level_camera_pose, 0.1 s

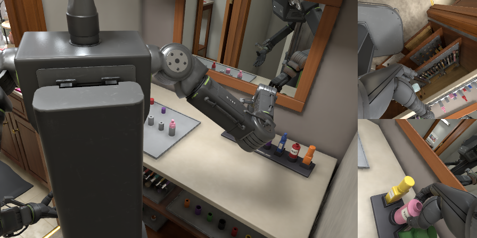R 359 687 1065, -1 100 1, 12 -1 99, 33, tips 12 14 105, 20 60 106, 4 59 106, -9 35 47, -18 35 43. L -328 806 702, 52 -22 82, -22 -97 -12, 81, tips 13 10 103, 18 -89 104, 3 -90 105, -11 -90 102, -24 -88 86. Base. Camera 1621, 4 56 83, 100 -8 0
R590672516499600501512499599033t500500500i500500500m500500500r500500500l500500500 L418701426552478582478403488081t500500500i500500500m500500500r500500500l500500500 B500500500

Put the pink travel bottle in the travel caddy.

R589672517498600502512499599018t501515497i499492499m500493498
